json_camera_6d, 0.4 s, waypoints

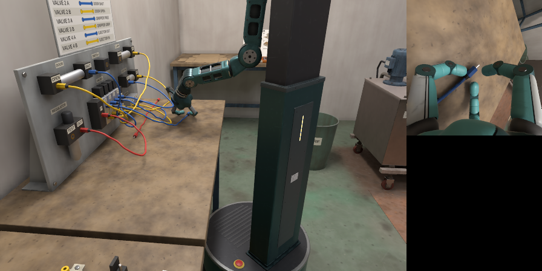R -76 -121 1395, 20 42 89, 93 -36 -3, 32, tips 0 -24 136, 21 12 137, -21 12 136. Base. Camera 1290, -2 -91 -42
{"arm": {"position": [-0.076, -0.121, 1.395], "rotation": [-0.309, -0.833, 0.458, 0.931, -0.364, -0.035], "gripper": 0.032, "thumb": [0.000, -0.024, 0.136], "index": [0.021, 0.012, 0.137], "middle": [-0.021, 0.012, 0.136]}, "base": [0.000, 0.000, 0.000]}

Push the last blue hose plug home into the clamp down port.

{"arm": {"position": [-0.074, -0.110, 1.404], "rotation": [-0.301, -0.835, 0.460, 0.932, -0.360, -0.045], "gripper": 0.033, "thumb": [0.000, -0.025, 0.136], "index": [0.021, 0.012, 0.137], "middle": [-0.022, 0.013, 0.137]}, "base": [0.000, 0.000, 0.000]}
